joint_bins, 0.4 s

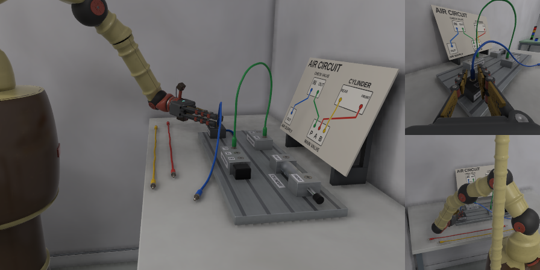R joints -26 40 75 33 -94 78 -34, 719 38 861, 58 -81 -14, -81 -58 2, 28. Torso joints 257. Camera 321 -1012 1138, 30 91 -29, 95 -32 0

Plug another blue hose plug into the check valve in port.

120 102 145 147 133 133 138 53 128
